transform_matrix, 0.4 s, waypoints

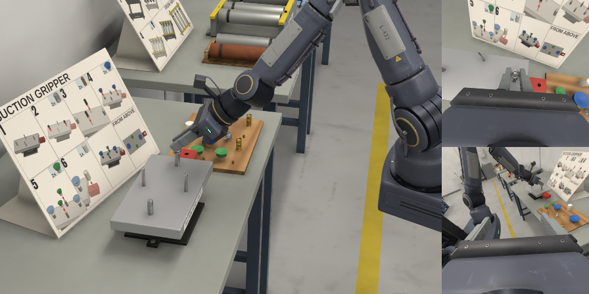R 394 -134 320, -13 95 -27, 98 8 -20, 110. L 542 432 145, 68 32 -66, 43 -90 0, 18. Camera -351 1575 951, 49 -72 -49, -82 -57 1
right matrix: 0.167 0.977 -0.131 0.394 0.287 0.079 0.955 -0.134 0.943 -0.197 -0.267 0.320; gripper: 0.110
left matrix: 0.591 0.432 0.681 0.542 0.285 -0.902 0.325 0.432 0.754 0.002 -0.656 0.145; gripper: 0.018

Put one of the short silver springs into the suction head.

right matrix: 0.166 0.977 -0.131 0.393 0.287 0.079 0.955 -0.135 0.943 -0.196 -0.267 0.321
left matrix: 0.591 0.432 0.681 0.542 0.285 -0.902 0.325 0.432 0.754 0.002 -0.657 0.135; gripper: 0.010
